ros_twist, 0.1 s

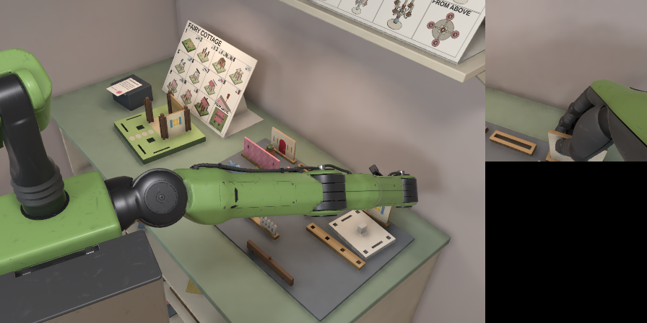R 191 -821 911, 48 16 -86, 29 -96 -2, 1, tips 15 37 124, 23 53 126, 7 53 125, -10 40 60. Base. Camera -529 -46 1859, 69 -33 -64, -43 -90 1

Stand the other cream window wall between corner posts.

twist: {linear: {x: 0.000, y: 0.000, z: 0.000}, angular: {x: 0.00, y: 0.00, z: 0.00}}
gripper: {position: 0.000}
thumb: {thumb_x: 0.000, thumb_y: 0.000, thumb_z: 0.000}
index: {index_x: 0.000, index_y: 0.000, index_z: 0.000}
middle: {middle_x: 0.000, middle_y: 0.000, middle_z: 0.000}
ring: {ring_x: 0.000, ring_y: 0.010, ring_z: -0.025}
cmd_vel: {linear: {x: 0.000, y: 0.000}, angular: {z: 0.00}}
